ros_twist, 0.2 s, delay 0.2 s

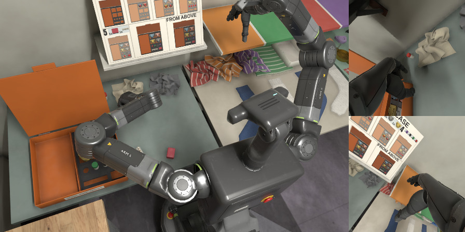R 472 -150 1306, 0 0 -100, 100 0 0, 96, tips 15 -12 123, 21 106 124, 4 106 125, -13 107 122, -28 104 102. L 512 291 899, -1 33 -94, -90 -41 -13, 32, tips 15 -14 125, 15 -79 125, 6 -43 74, -10 -41 66, -22 -39 60. Base. Camera -132 360 1901, 46 -23 -86, -34 -94 7

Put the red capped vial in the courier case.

right_twist: {linear: {x: -0.001, y: -0.002, z: 0.000}, angular: {x: 0.00, y: 0.00, z: 0.00}}
right_gripper: {position: 0.096}
right_thumb: {thumb_x: 0.000, thumb_y: 0.000, thumb_z: 0.000}
right_index: {index_x: 0.000, index_y: 0.000, index_z: 0.000}
right_middle: {middle_x: 0.000, middle_y: 0.000, middle_z: 0.000}
right_ring: {ring_x: 0.000, ring_y: 0.000, ring_z: 0.000}
right_little: {little_x: 0.000, little_y: 0.000, little_z: 0.000}
left_twist: {linear: {x: 0.139, y: 0.025, z: -0.032}, angular: {x: 0.13, y: 0.00, z: 0.18}}
left_gripper: {position: 0.032}
left_thumb: {thumb_x: 0.000, thumb_y: 0.000, thumb_z: 0.000}
left_index: {index_x: 0.000, index_y: 0.000, index_z: 0.000}
left_middle: {middle_x: 0.000, middle_y: 0.000, middle_z: 0.000}
left_ring: {ring_x: 0.000, ring_y: 0.000, ring_z: 0.000}
left_little: {little_x: 0.000, little_y: 0.000, little_z: 0.000}
cmd_vel: {linear: {x: 0.000, y: 0.000}, angular: {z: 0.00}}
